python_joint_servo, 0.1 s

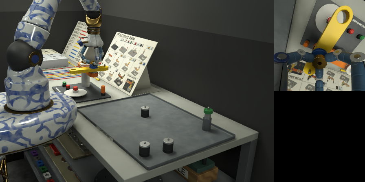R joints -27 29 17 98 -8 54 -40, 416 315 160, -2 3 -100, 5 100 3, 25, tips 0 -21 130, 18 10 131, -18 10 131. Torso joints 589. Base. Camera -82 -987 499, 47 82 -32, 87 -49 3
arm.servo_j([-0.479, 0.503, 0.302, 1.706, -0.141, 0.950, -0.694])
arm.gripper.move(0.025)
arm.move_thumb(0.000, -0.021, 0.130)
arm.move_index(0.018, 0.010, 0.131)
arm.move_middle(-0.018, 0.010, 0.131)
torso.move(0.589)
base.move(0.000, 0.000, 0.000)

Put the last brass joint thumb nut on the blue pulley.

arm.servo_j([-0.565, 0.493, 0.192, 1.707, -0.080, 0.943, -0.243])
arm.gripper.move(0.011)
arm.move_thumb(0.000, -0.014, 0.127)
arm.move_index(0.008, 0.006, 0.124)
arm.move_middle(-0.007, 0.004, 0.125)
